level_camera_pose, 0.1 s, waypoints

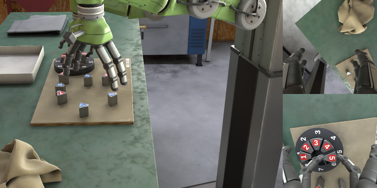R -239 663 1625, 1 99 11, 100 0 -5, 126, tips 18 -98 131, 18 104 128, -18 23 147, -18 -23 147. L -113 438 922, 0 100 0, -84 0 54, 126, tips 18 74 147, 18 -74 147, -18 -74 147, -18 74 147. Base. Camera 739, 0 47 88, 100 -1 0
R440666656501599511600500495126t500500500i500500500m500500500r500500500 L472610480500600500416500554126t500500500i500500500m500500500r500500500 B500500500

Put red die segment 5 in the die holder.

R440669656500599510600500496126m500482494r500518494 L472610480500600500416500555126
